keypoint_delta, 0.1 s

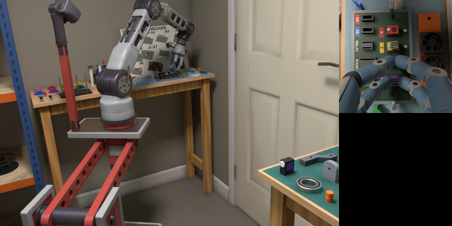R -3 374 1954, -37 92 -16, -42 -1 91, 0, tips 18 -7 146, 18 6 146, -18 11 147, -18 -13 147. Base. Camera 1272, -2 32 95, 100 6 0

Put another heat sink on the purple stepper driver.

R500501500t500497500i500503500m500499499r500501499 B500500500
